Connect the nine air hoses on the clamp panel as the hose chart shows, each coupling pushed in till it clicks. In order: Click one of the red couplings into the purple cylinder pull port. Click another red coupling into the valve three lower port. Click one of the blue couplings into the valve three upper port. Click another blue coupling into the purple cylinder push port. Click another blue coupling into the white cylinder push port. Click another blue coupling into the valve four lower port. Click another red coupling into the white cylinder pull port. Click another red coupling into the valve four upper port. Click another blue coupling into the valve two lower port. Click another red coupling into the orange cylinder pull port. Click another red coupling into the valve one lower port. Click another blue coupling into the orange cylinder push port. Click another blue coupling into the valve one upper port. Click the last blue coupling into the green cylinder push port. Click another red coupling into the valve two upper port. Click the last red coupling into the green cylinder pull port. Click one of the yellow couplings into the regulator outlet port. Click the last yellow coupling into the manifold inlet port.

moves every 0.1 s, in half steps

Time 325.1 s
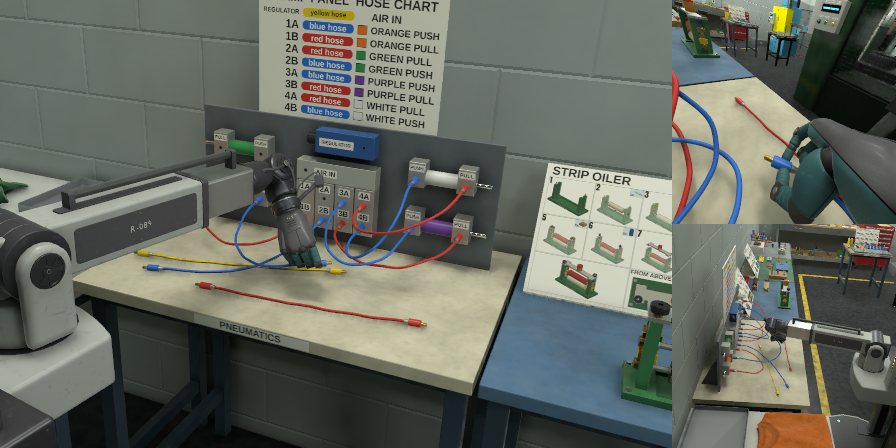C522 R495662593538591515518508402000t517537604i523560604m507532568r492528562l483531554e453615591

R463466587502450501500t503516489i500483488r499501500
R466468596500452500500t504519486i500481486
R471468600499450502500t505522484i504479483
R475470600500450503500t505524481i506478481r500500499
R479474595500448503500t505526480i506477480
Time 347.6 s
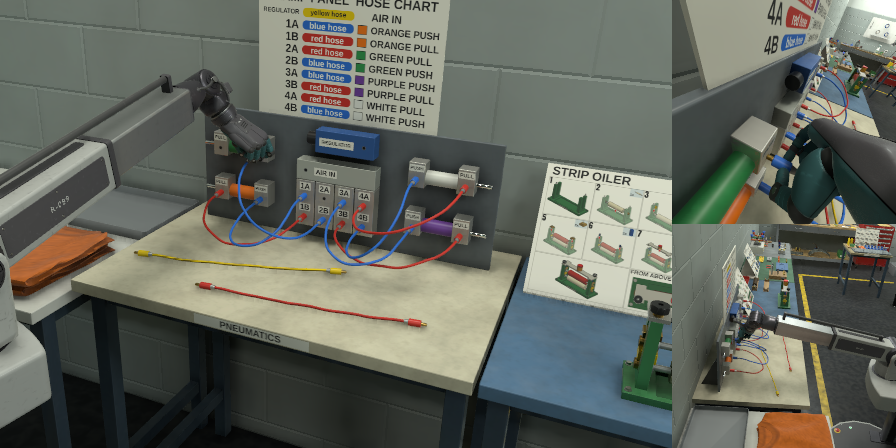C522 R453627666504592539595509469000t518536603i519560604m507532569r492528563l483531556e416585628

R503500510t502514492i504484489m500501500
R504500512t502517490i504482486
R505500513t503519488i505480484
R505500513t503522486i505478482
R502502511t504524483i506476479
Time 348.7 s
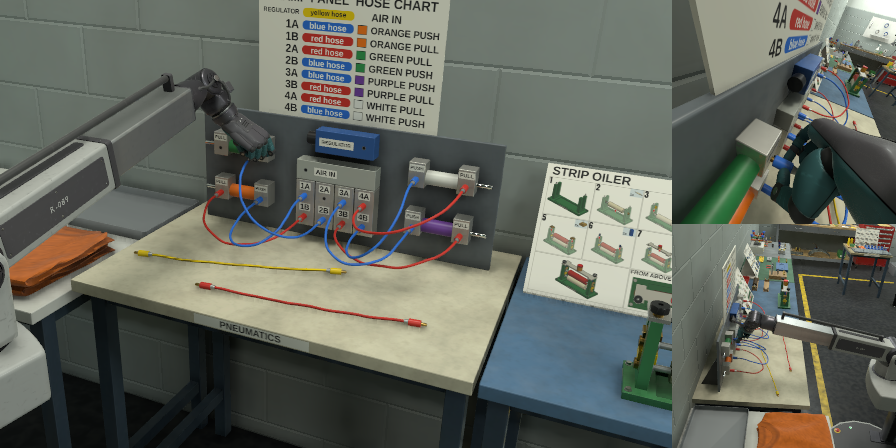C522 R454626667504592539594509469000t517537603i519559603m507533570r492528563l483531556e416585630

R502504518
R502504521t505525481i506476480
R500502520
R500500520
hold
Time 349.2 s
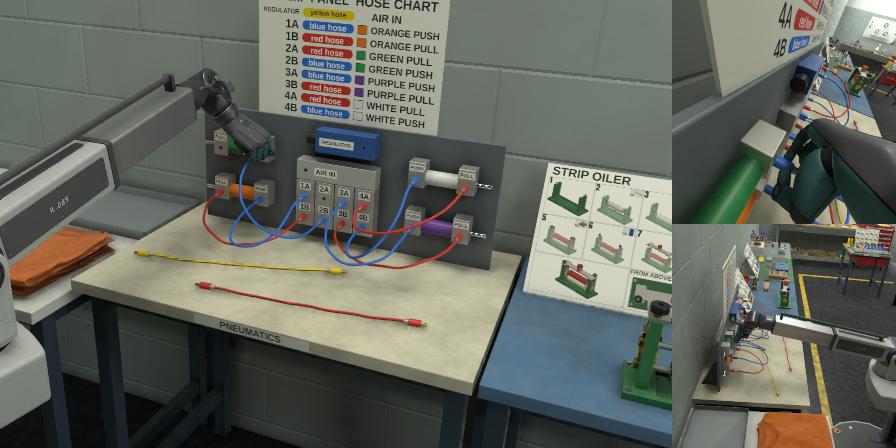C522 R454627669504592539594509468000t516537603i519560603m507533570r492528563l483531556e417585632

R500502517
R500502510
R499502504
R498502499
R498502496
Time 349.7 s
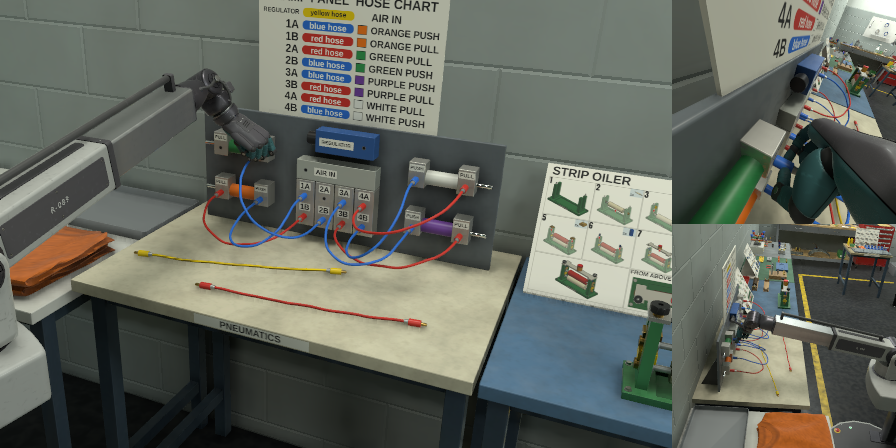C522 R454627668504592539595509469000t517537603i519560603m507533570r492528563l483531556e417585631

R498502496
hold
hold
Rt502514491i503486491r500501500
R499500502t499500500i499500500r500500501l501500500
Rt500499500i500501500r500500499l500500499
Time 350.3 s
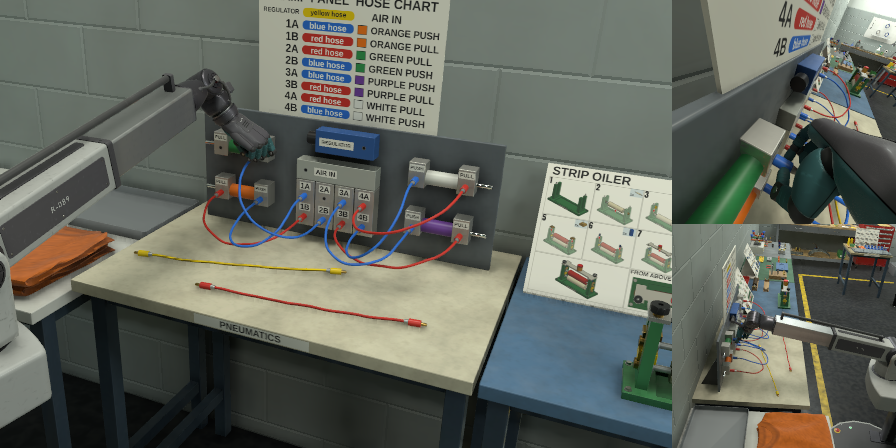C522 R454627668504592539595509469000t517537603i518562604m507533570r492528564l483531556e416585631

Rr500500499l500500499
Rt500499500i500499500l499500500
R501498498t500498500i500500499l500500501
R497478490t500495501i500503500
R492458477500502500500t500495501
R481448454501510498500t500497500m500500502r500500502l500500502
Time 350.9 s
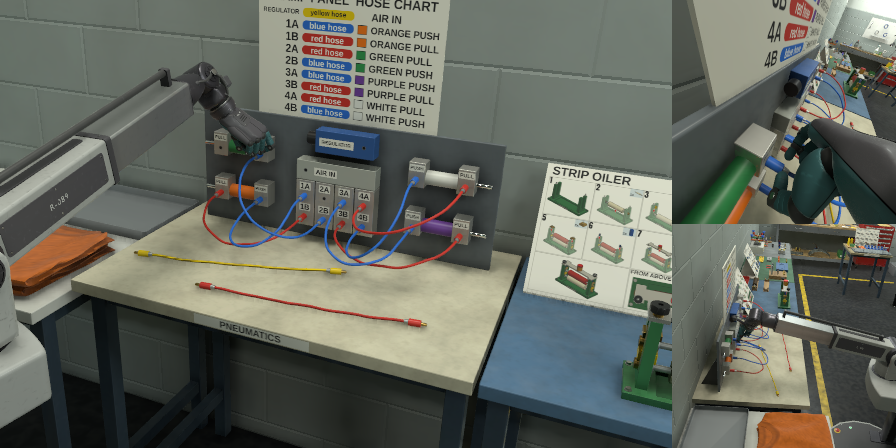C522 R453621665504592539594509468003t518531604i518566604m507533570r492529563l482531556e415581629

R479454436502518497500i500500501m500501508r500499505l501499505
R507484414502526497500m500501511r499501509l500500506
R545516402500530497500t500499500m499502511l500501510
R573536397498530499500m499503508r499501505
R581538400500530500500m499502506r500502505l500501506
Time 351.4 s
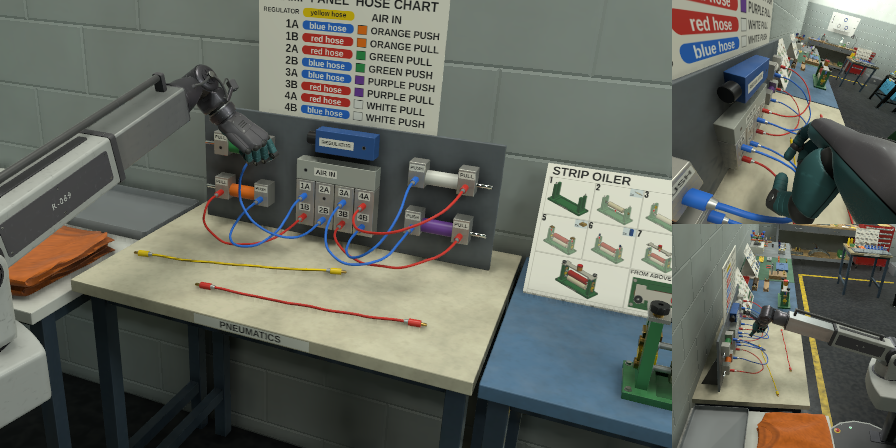C522 R461622642515591538585508447006t518530603i518565605m506535584r491529574l482531566e417581614

R583540404500528500500r500501503l500502505
R583542407498528499500m500501502r500501502l500501502
R584542410498526499500r500501501l500501502
R585542411498526499500
R587544409498526499500
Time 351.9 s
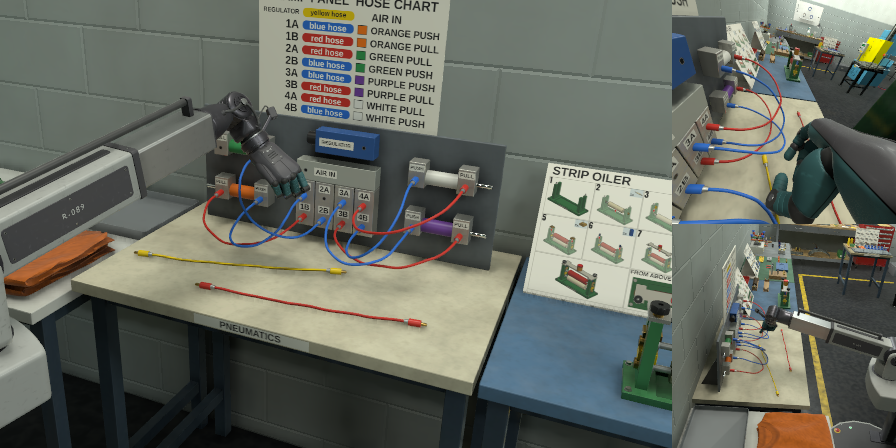C522 R483633618524591533570507429006t518530603i518565605m506536587r492531578l482532570e434590599

R587542412500526500500l500500501
R586542414500526500500
R586542414498526499500
R586542414498526499500
R585542415498526499500
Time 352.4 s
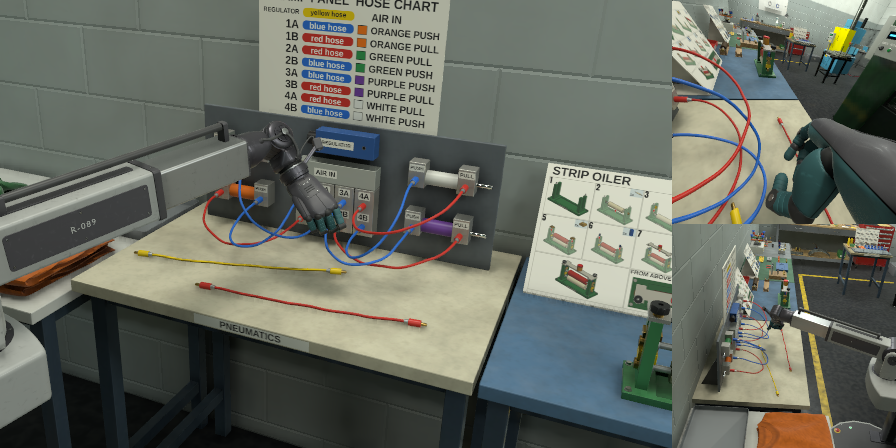C522 R503643597530591528554507416006t518530603i518565605m506536587r492532578l482532570e454599586

R586542417498526499500
R586544417498526499500
R588544418500528500500
R587544419497528500500
R586544424497526500500
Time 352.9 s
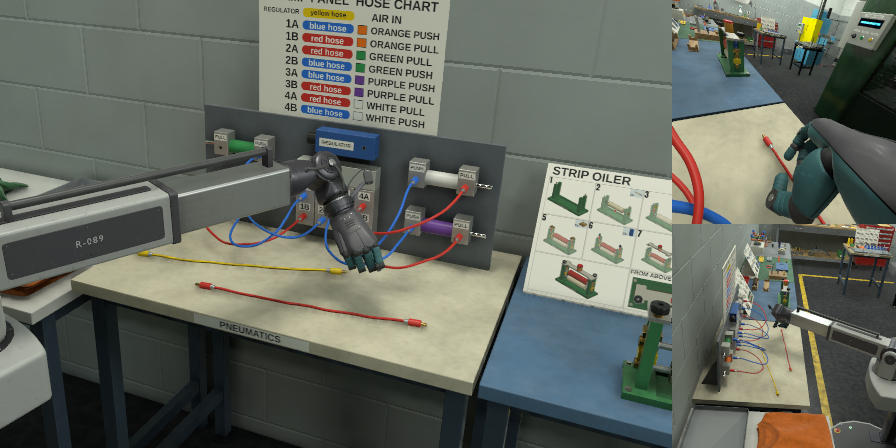C522 R528655573536591518530507405006t518530603i518565605m506536587r492532578l482532570e476609575

R586548424498526499500
R580556432498524499500
R569562444498522499500
R546562464498516499500
R523552482498508499500
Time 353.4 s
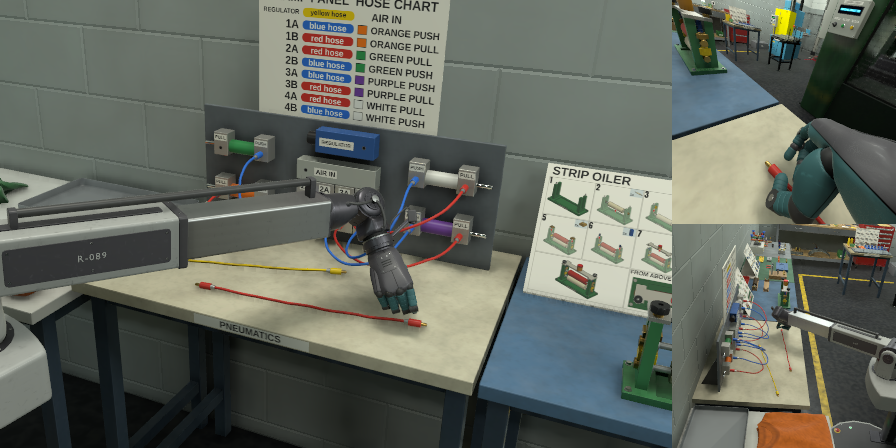C522 R545670559539591510512506401006t518530603i518565605m506536587r492532578l482532570e497622567

R509530494
R503510500
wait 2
R499500502
hold
R498500503
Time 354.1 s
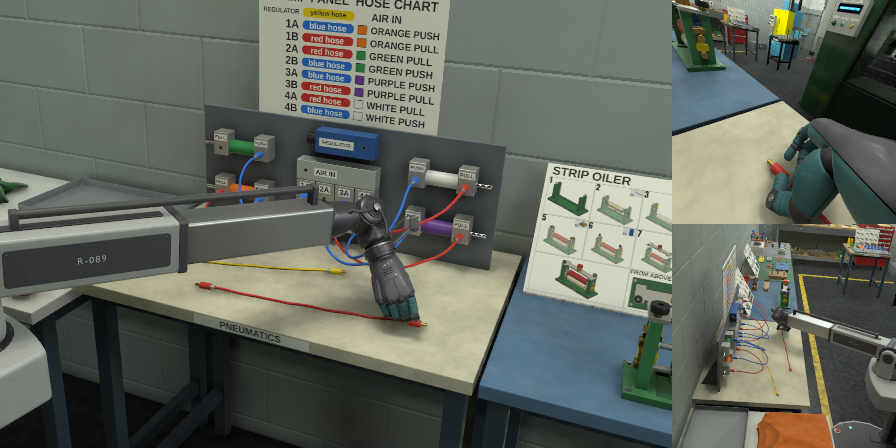C522 R546673558539591510512506401006t518530604i518565605m506536587r492532578l482532570e498625567

hold
R499500502
hold
R500500500
R500502500500502500500
R500512500
R500524500500504500500
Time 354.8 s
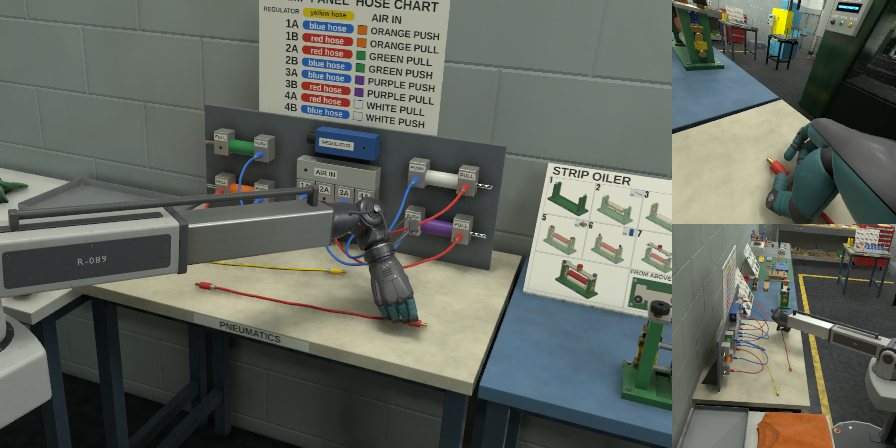C522 R545674558540591509511506401006t518530603i518565605m506536587r492532578l482532570e498626567

R500530500
R500526500
R500518500
R500512500i499500500
Ri499501501
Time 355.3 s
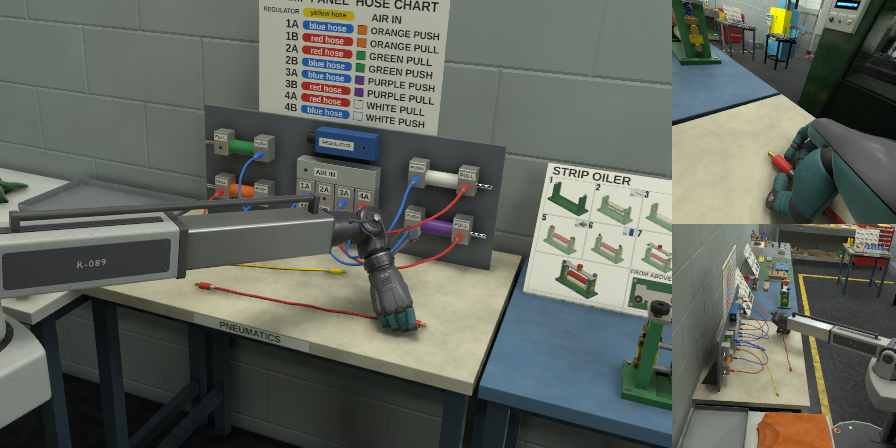C522 R545678558540591509510505401005t518530603i519563603m506536587r492532578l482532570e498631567

hold
Ri499503503
Ri498503503
Rt500501501i499501503
Rt500505500i500497501
Rt500505500
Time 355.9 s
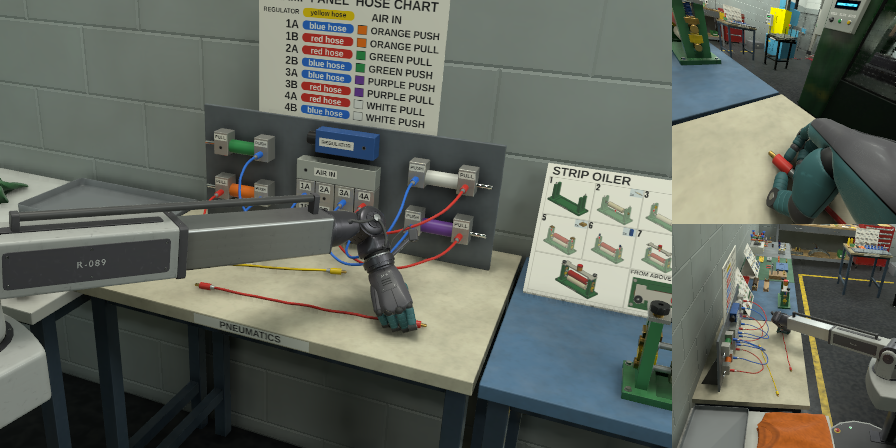C522 R545678558540591509510505401002t518532604i519562603m506536587r492532578l482532570e498631567

Rt500505500i500497501
Rt500504498i500497499m500500499
Rt501515491i503487492m500499496r500499496l501500497
Rt503524484i505479484m500498496l502499496
Rt503525484i505478483m500498496r500499496
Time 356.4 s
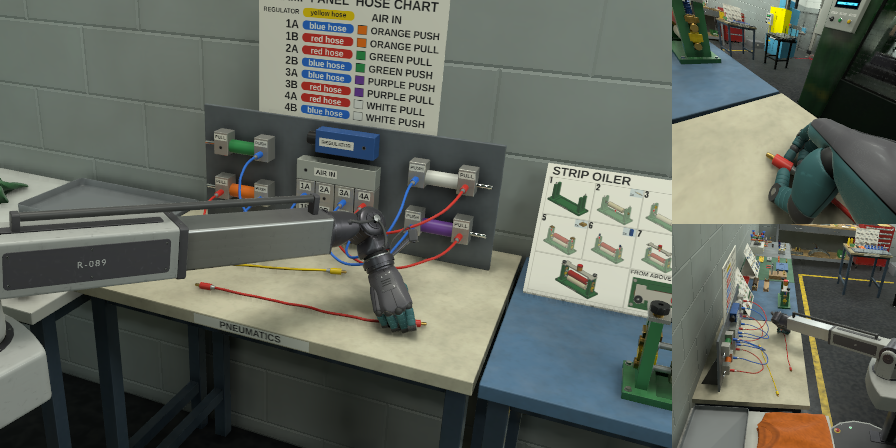C522 R545679558540591509510506401000t518536602i519559602m506535583r492531575l483531567e498631567

Rt504526484i506477483m500498496r500499496l502500496
Rm500499496r500499496l501500496
Ri505477482m500499496r500499496l501499496
Rt504525482i506477481m500499496r500499496l501499496
Rm501499496r500499496l501500496
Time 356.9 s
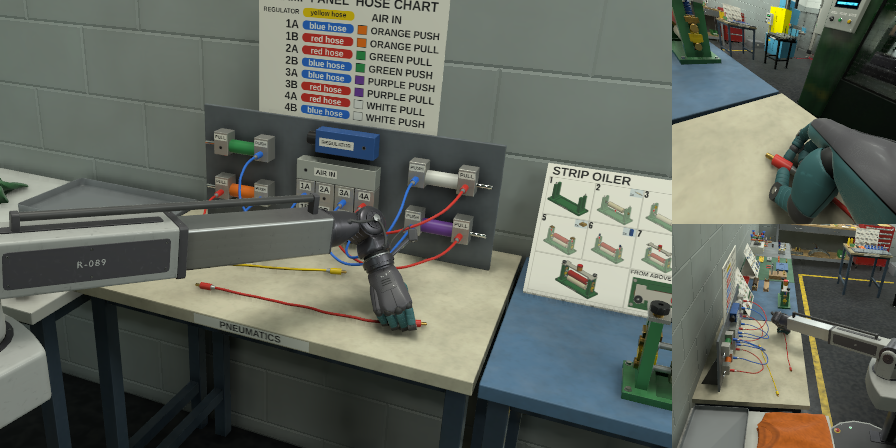C522 R545679558540591509510506401000t518536603i519559603m506533577r492529570l483530560e498631567

R502502501m501499496r500499496
R497484498500502500500m500499496r500499496l500500498
R489460495502506501500m500499496r500500496l500500498
R470432486505514503500t503524483i505478482m500500496
R452414478508520503500t502520487i504481486m500500496r500500496l500501498
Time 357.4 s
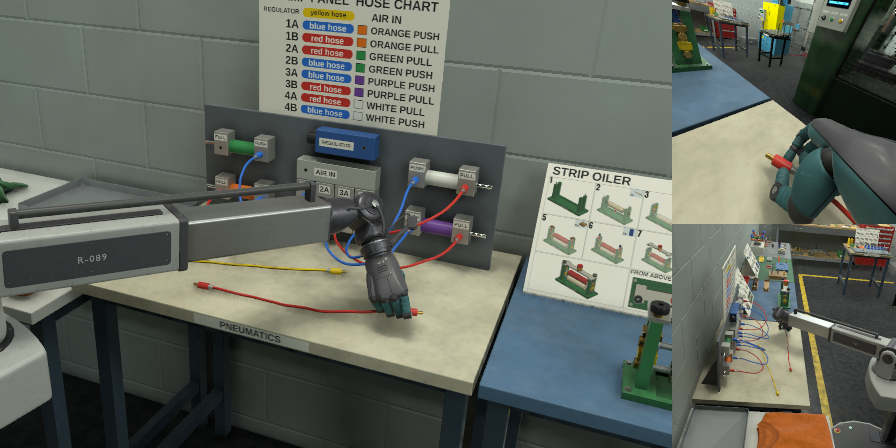C522 R541669556539592509503508400000t518537603i519559603m507532571r492529565l483531556e497624566

R434408475509524504500t502516490i504484489r500500496l500501498
R426408477510524507500t502515490
R422410486510522507500t503518488i504482487r499500499l501500501
R419412496510520507500t504520486i505480485m500500501
R417412512508514506500t504523484i505478482
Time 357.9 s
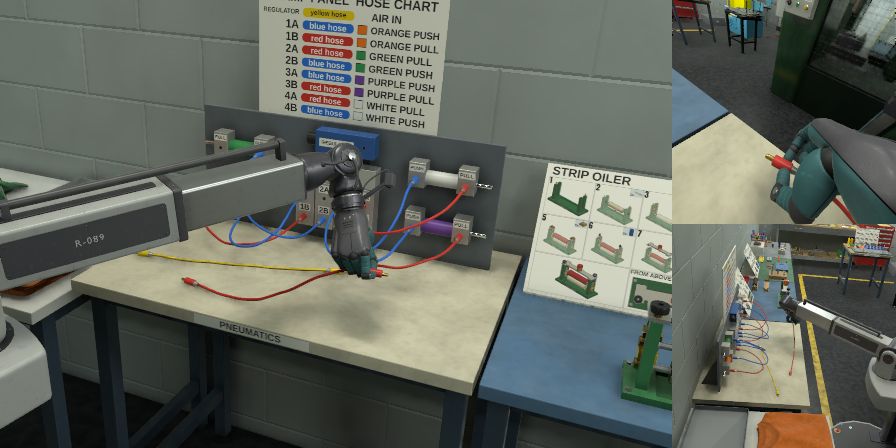C522 R521645552537592510483517403000t517537603i519559603m507532569r492528563l483531555e485601561

R421416528507504505500t505525481i506476479
R431426544505496503500l500500502
R443438555504490505500
R453448562502484504500
R459458564500480503500
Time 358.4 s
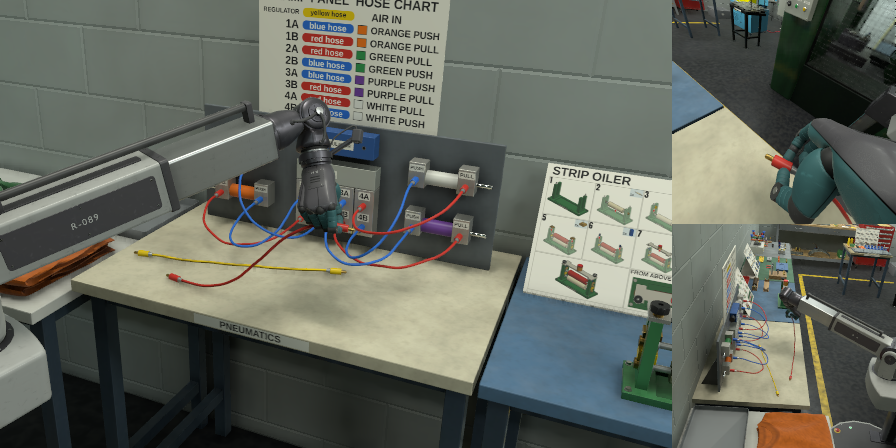C522 R505628565533593515490520402000t517537603i519559603m507532570r492528563l482531556e470584568

R467466567499476502500
R469472571499474502500t504523483i505477481
R472478578499470502500t504521485i505479483l501500500
R474486582499466502500t503517489i504483487m500500499r500500498l501500499
R476494589498460499500t503513492i503486491
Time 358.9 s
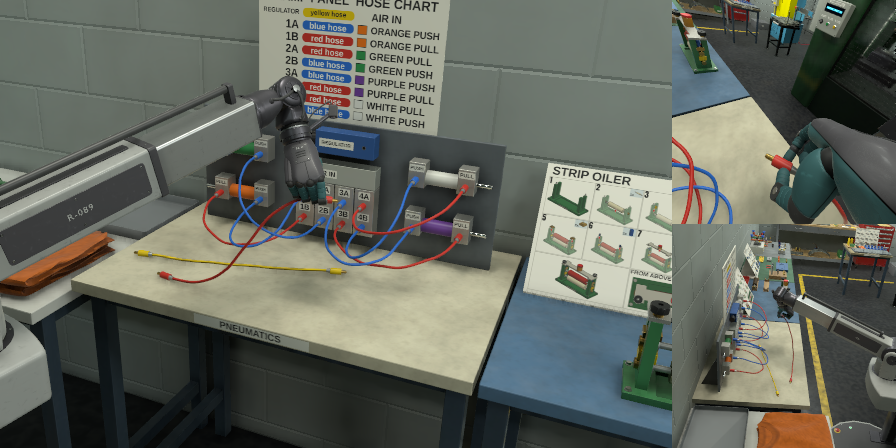C522 R497622585527594522516518403000t517537603i519560603m507532569r492528563l482531555e459578581

R478504593498454499500t503512493r500500499l501500500
R482514595498450499500t503515491i504484489l501500501
R486524596500448497500t503518488i505482486m500500501
R488532592501448496500t503521486i505480484r500501500l501500502
R492540587501450496500t504523484i506478482
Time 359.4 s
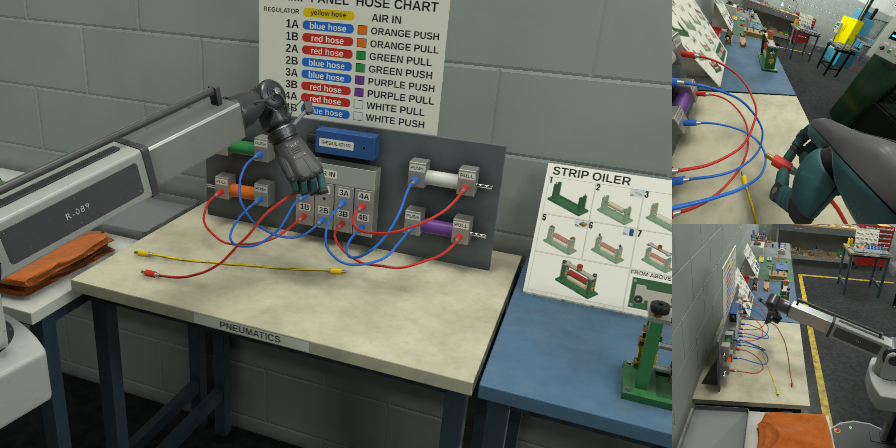C522 R492627609518594530557515419000t518536603i519559603m507532569r492529563l483531556e450582594

R493546586502450497500t504525481i506476479
R497550586502448497500
R500554586503448495500
R505556587503450495500
R508556585503454495500
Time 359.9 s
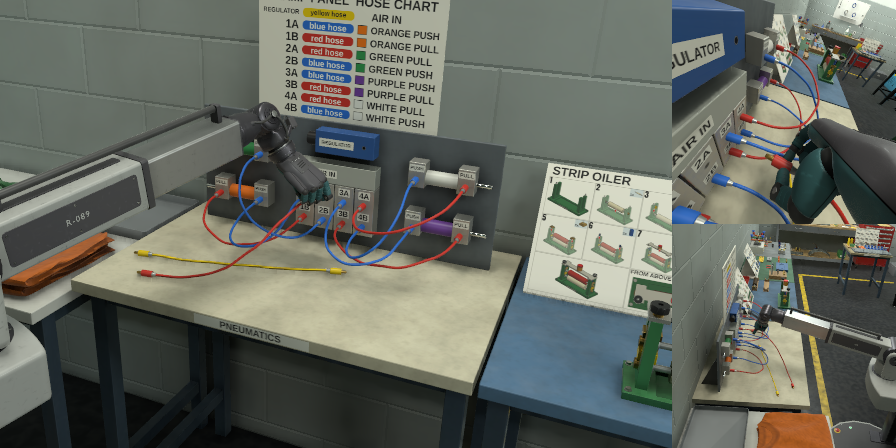C522 R491641632506593536587513453000t518537603i519559603m507532570r492529564l483531556e447594603

R512554583505460496500
R513540568504472498500
R514528552503484500500
R511514530
Rt504524483i505478481
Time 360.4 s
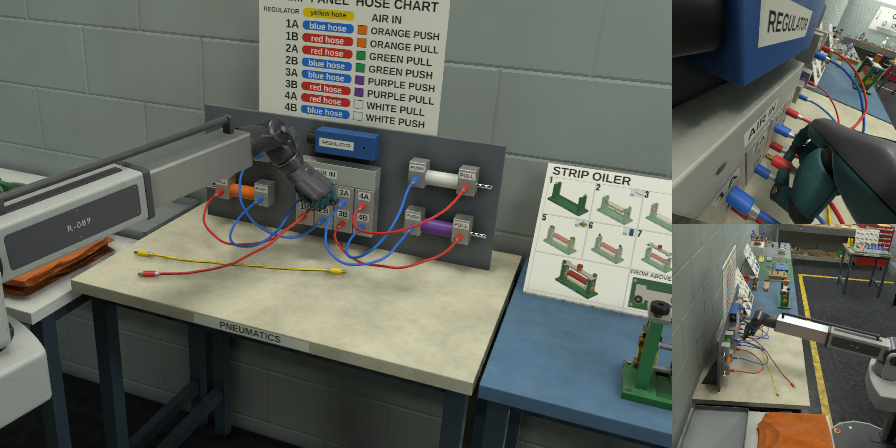C522 R493649646501592538594512469000t518537603i519559603m507532570r492529564l483531556e451602611

Rt504520487i505481485m500500499r500500498l500500499
Rt503516491i503484489m500500498r500499497l500500498
Rt502511493i502488492m500500499
R501500498500498500500r499500499l501500500
Rm500500501l501500502
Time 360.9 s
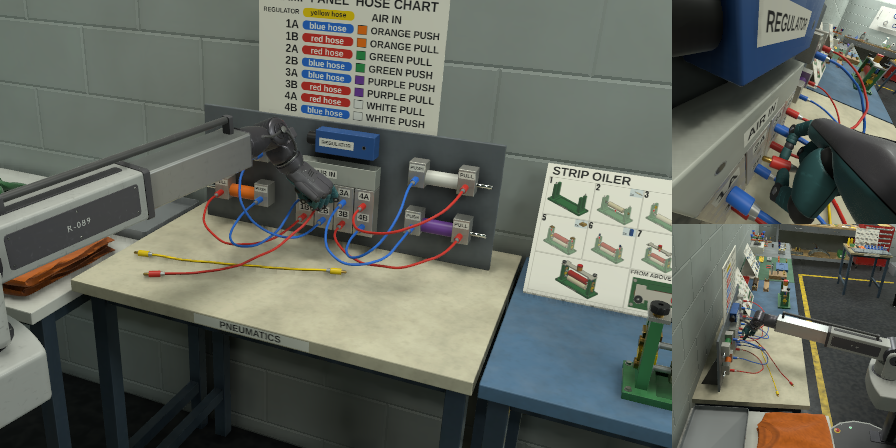C522 R493649646501592539594512470000t517536604i525559603m507532568r492528562l483531554e451603611

hold
hold
Rt504511494i496488492r500501500
hold
hold
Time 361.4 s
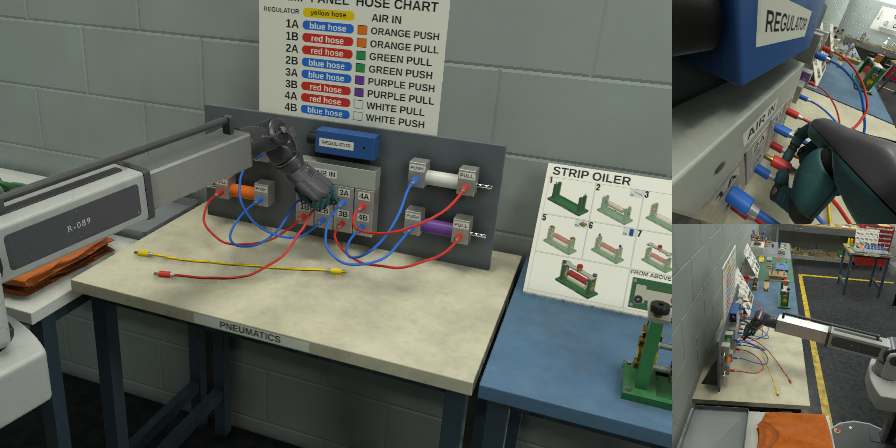C522 R493649646501592539594512470000t518536605i521559603m507532569r492529563l483531556e451603611

Rt504512492i501488493m500501500
hold
Ri502489494
hold
hold
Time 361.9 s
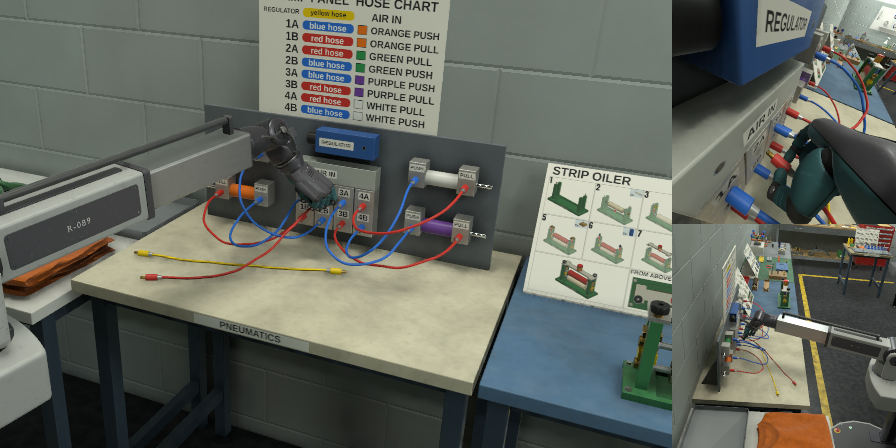C522 R493649646501592539594512470000t520535605i519559603m507532570r492529563l483531556e451603611

hold
R502500504497498500500
R504498505496494502500
R504498508494494501500
R505500506494494501500
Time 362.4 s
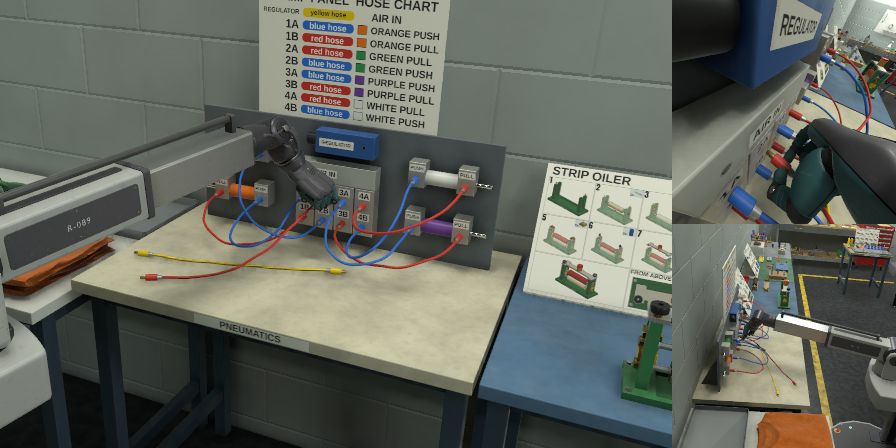C522 R494648647499593536595512472000t520535605i519559603m507533570r492529563l483531556e452602612

R504500505
R502500501499498502500
hold
Rt500513492l501500501
hold
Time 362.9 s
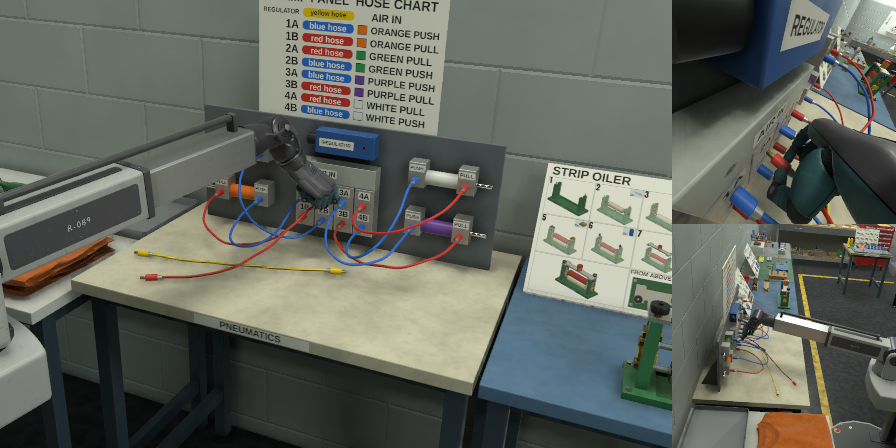C522 R494649647498594535596512474000t520535605i519559603m507533570r492529563l483531556e453602613

hold
hold
R504498498
hold
hold
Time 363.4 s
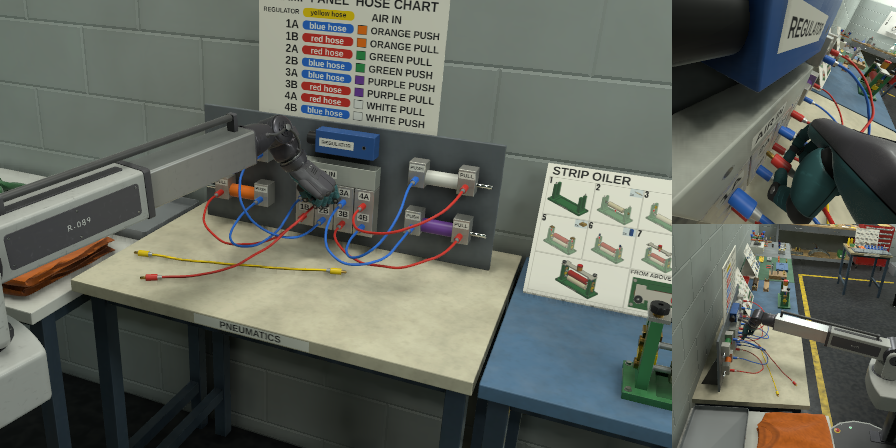C522 R494648647498594535596512474000t520535605i519559603m507533570r492529563l483531556e453602613

R500500500
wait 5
R499502502
R495502504
R497502505
R501500506
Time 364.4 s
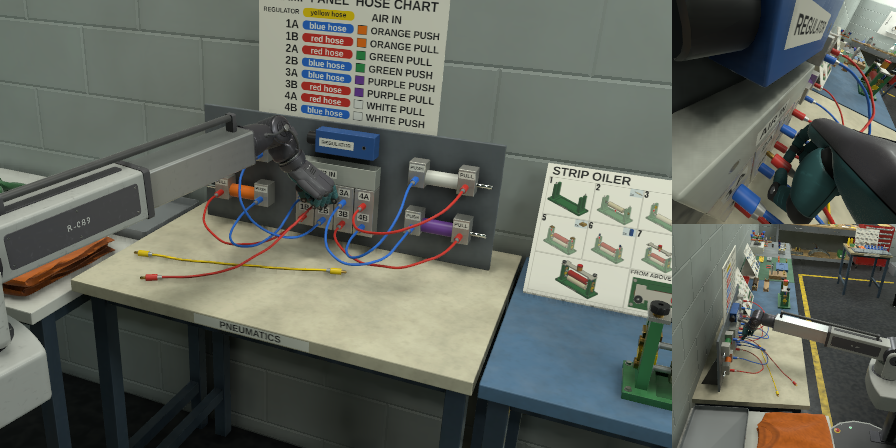C522 R493649648498594535596512474000t520535605i519559603m507533570r492529563l483531556e453602613

R504500505t499513492
R504500505
R504500505
R505498506
hold
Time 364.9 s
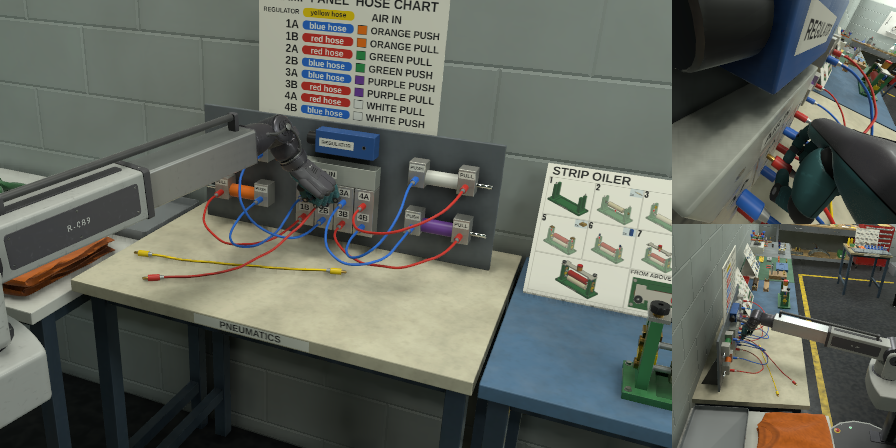C522 R494649649498594535596512474000t517536604i519558603m507533570r492529563l483531556e454602615

Rt502512491
Rt503515489i503487492
Rt503518487i503485490
Rt503522483i504482487
R504498505t504524480i505480484
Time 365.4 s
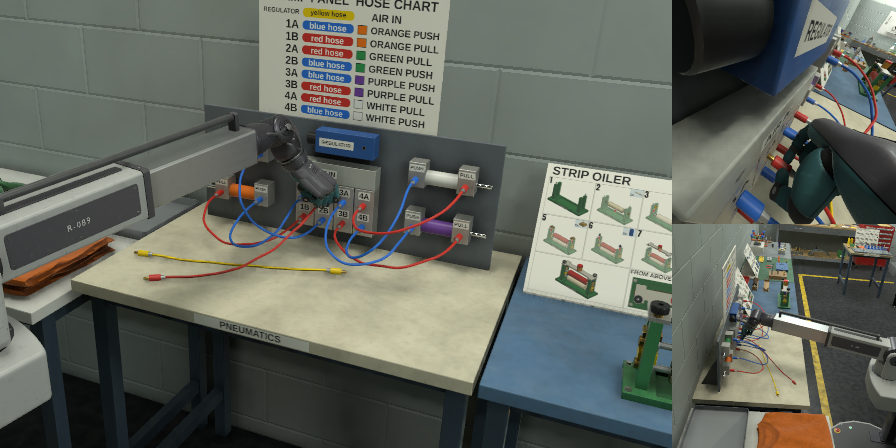C522 R494649649498594535596512473000t518536605i519558603m507533570r492529563l483531556e454602615

R505494511t504526478i505478482
R505494513
R505496513t504526477
Ri506478481
hold
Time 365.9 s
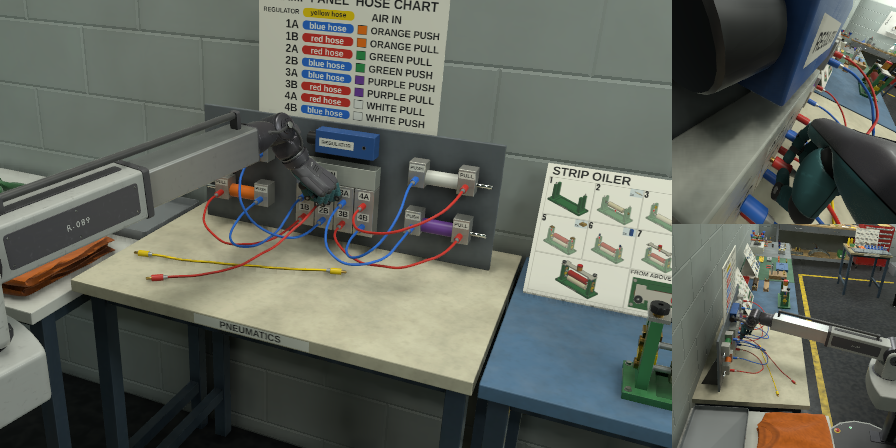C522 R495648650498594535596512473000t517537605i519558603m507533570r492529563l483531556e455601616

R501498508
hold
hold
R500500503t504522484i504482487l500500501
R498500499t501508495i501493496r500500499
Rt500499500i500501500r500500499l501500500
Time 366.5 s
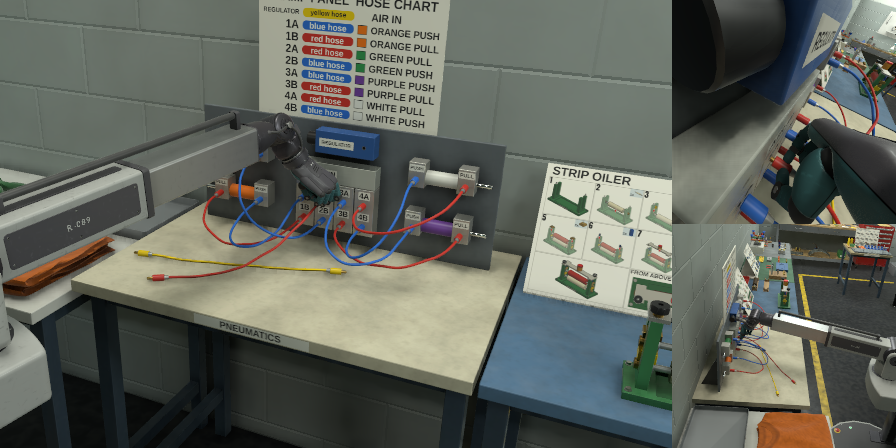C522 R495648650498594535596512474000t517537605i519559603m507533570r492529563l483531556e454601616

R498500499r499500500l501500500
R498504499t500499500i500501500r499500500
R500508497t500499500r500501500
Rt500497500i500502501r501500500
Rt499496500i499503501
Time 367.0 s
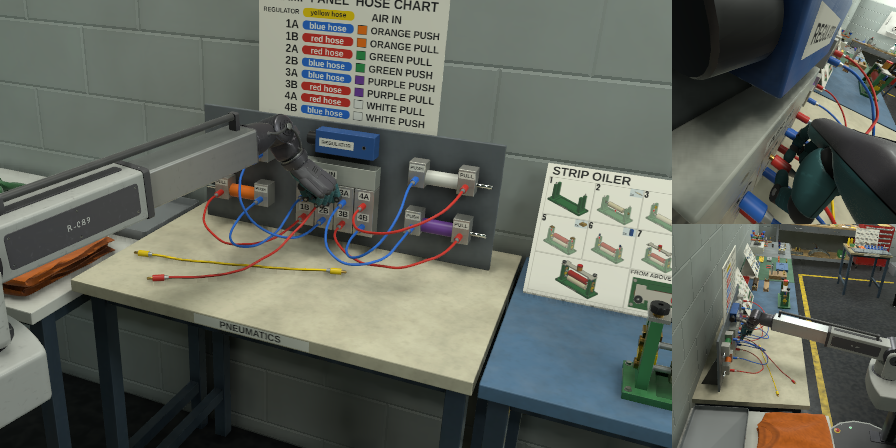C522 R494649650498594535596512474000t517534605i519561604m507533570r493529564l483531556e454602615

R500502500
Rt500499500r499500499
Rt501502499i500499500m499502513r499501511l499500510
Rt501506499i501496500m499504517r498502514l499502515
hold
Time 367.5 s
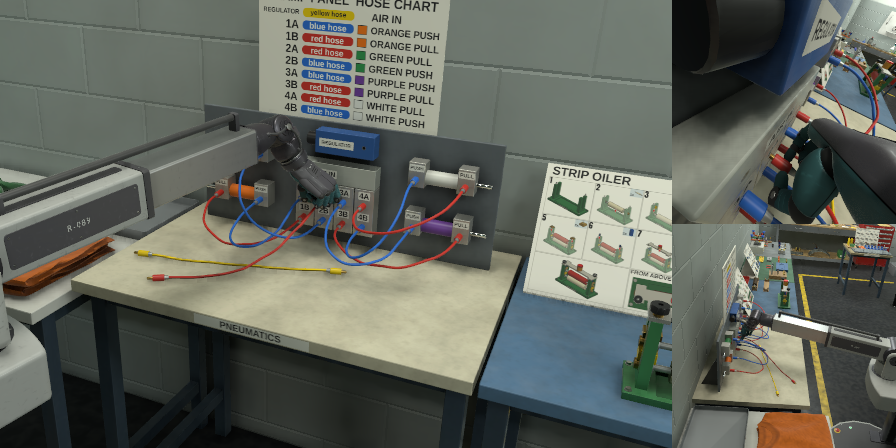C522 R494649650498594535596512474000t517534604i518562605m506534580r492530573l482531565e454602615

Ri500501500
Rt501506495i501492495m500500501r500500499l500500501
Rt502517488i504481487m500498496r501499496l501499497
Rt504525481i506474479l502499496
Ri506476480m500498496r500499496l502500496
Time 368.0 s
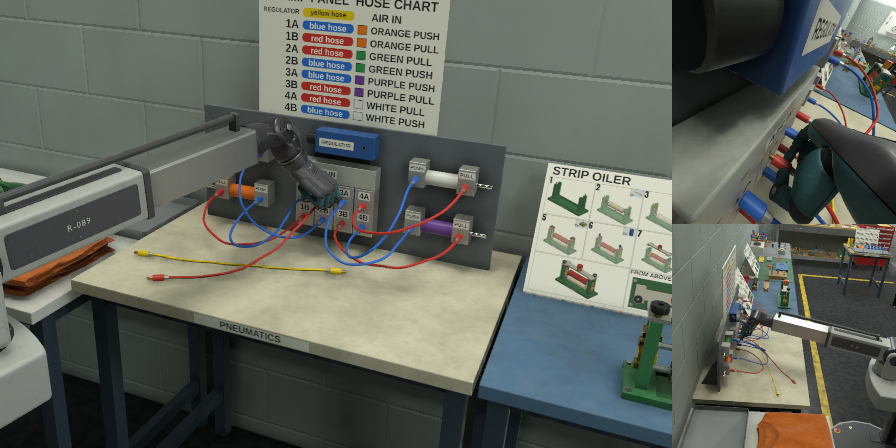C522 R494649650498594535596512474000t518537603i519559603m506535583r492530576l482531567e454602615

Rt504527480i506476480m500498496r500499496l502500496
Rt504527479m500499496r500499496l501499496
Rm500499496r500499496l501499496
Rt504526478m501499496r500499496l500499496
Rm501499496r500499496
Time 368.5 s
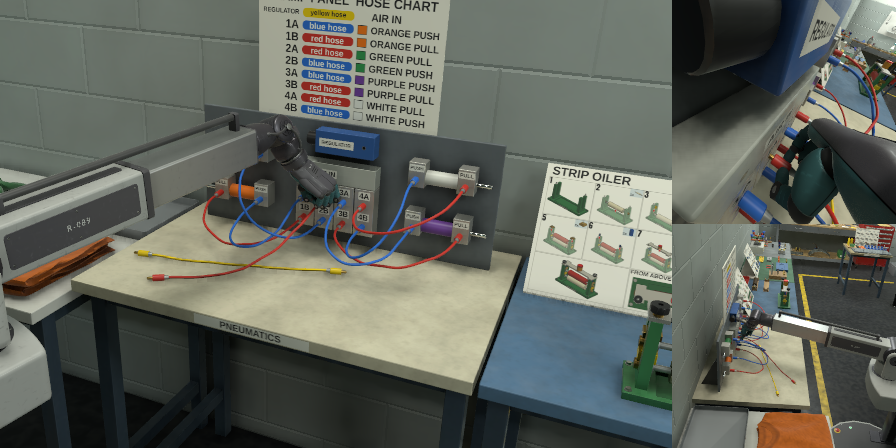C522 R494649650498594535596512474000t518537604i519559604m507533577r492529570l484530561e454602615

R500498500i506476479m500499496r500499496l500500498
R499496502m500499496r500499496l500501498
R500496503
R501498506m500500497r500500497
R501498508
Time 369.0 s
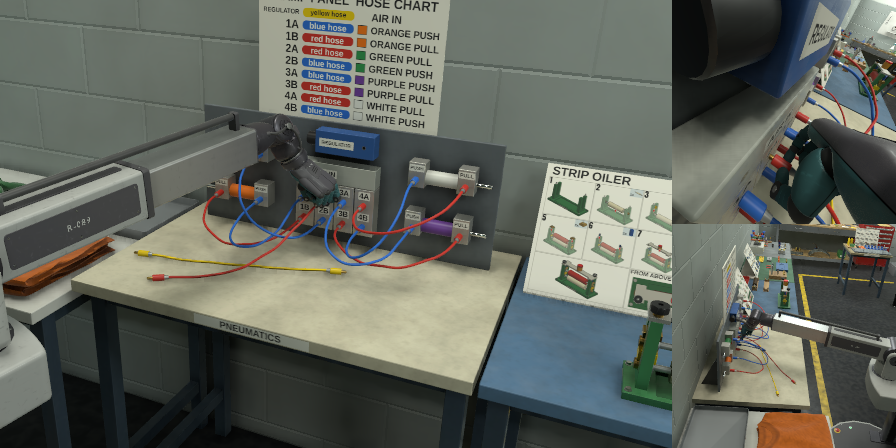C522 R494648650498594535596512473000t518537604i519559603m507531572r492528566l483531557e454602615

R502498511
R502498511
hold
hold
R502500511
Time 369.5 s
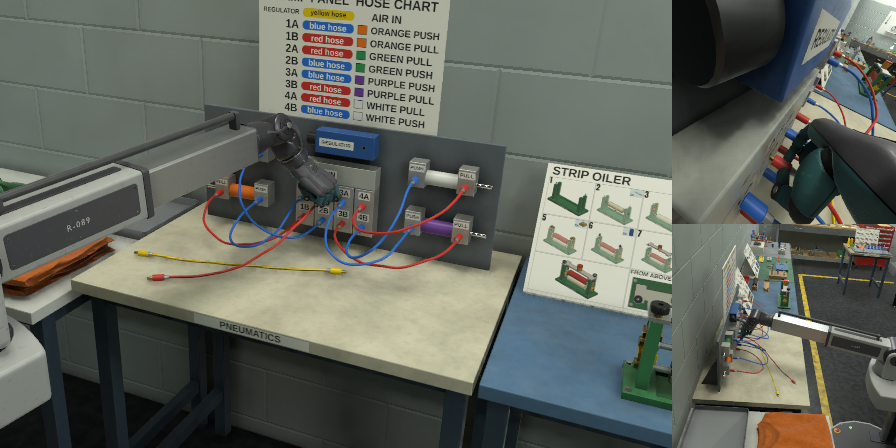C522 R495648650498594535596512473000t517537604i519559603m507532571r492528565l483531557e454602616

R503500517
R503500520
R502500521
R501500523
R499502522
